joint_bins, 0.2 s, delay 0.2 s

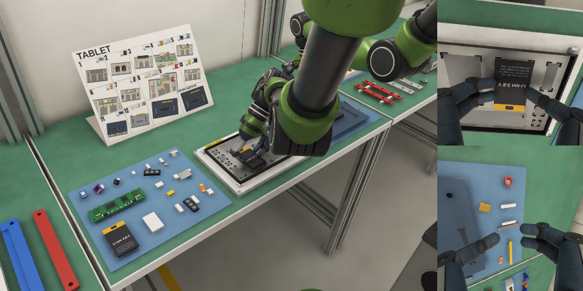R joints 10 19 72 -9 -106 -13, 600 -330 93, 39 -6 -92, 92 8 39, 29, tips 0 -24 129, 12 23 130, -12 23 130. L joints -39 15 64 -31 -105 -52, 443 -3 26, 0 0 -100, 0 100 0, 42, tips 0 30 129, 12 -29 131, -12 -29 131. Torso joints 814. Base. Camera -127 552 722, 61 -47 -64, -59 -80 2

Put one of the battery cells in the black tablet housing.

128 128 128 128 128 128 59 128 128 128 128 128 128 128 128 128 128 129 124 128 131 130 55 128 128 128 128 128 128 128 128 128 128 128 128 128
